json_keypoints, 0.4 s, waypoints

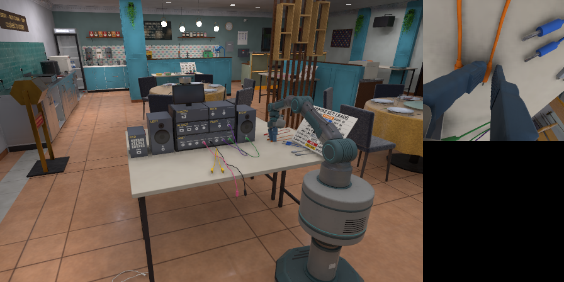R 675 44 817, -39 9 -92, -91 -19 37, 14. Base. Camera -1006 892 1511, 91 -20 -36, -21 -98 -1
{"arm": {"points": [721.7, 33.3, 927.6, 690.9, 46.9, 811.2, 659.9, 40.6, 823.6]}, "base": [0.0, 0.0, 0.000]}

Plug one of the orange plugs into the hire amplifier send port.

{"arm": {"points": [721.9, 36.3, 923.8, 689.2, 44.9, 807.8, 663.6, 39.9, 818.1]}}
